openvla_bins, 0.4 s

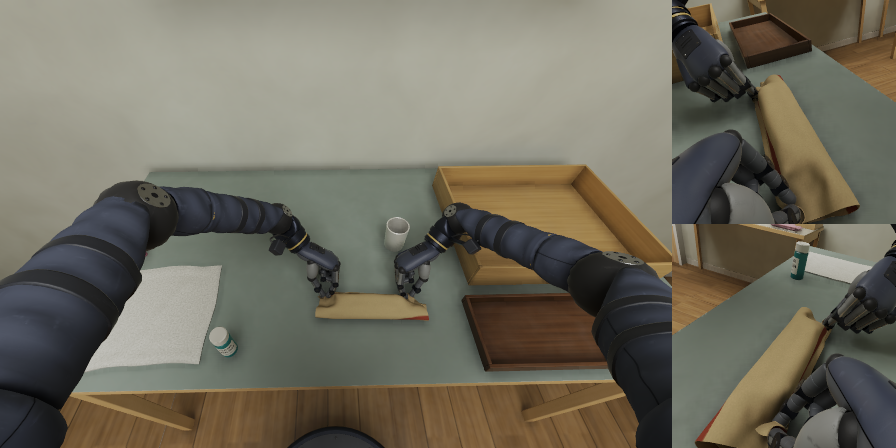R 182 176 719, -1 94 35, -99 3 -10, 0, tips 16 41 122, 17 55 124, 7 44 63, -10 43 56, -22 42 51. L -28 173 721, 3 93 36, -100 2 3, 0, tips 15 -41 123, 17 -55 124, 7 -45 63, -10 -43 56, -22 -42 51. Base. Head 0 49. Camera 674, 0 -66 -75

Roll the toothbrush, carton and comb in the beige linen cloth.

129 129 129 122 129 128 0 128 128 128 128 128 128 128 128 128 128 128 128 128 128 128 128 129 128 120 128 128 0 128 128 128 128 128 128 128 128 128 128 128 128 128 128 128 128 128 128 128 128
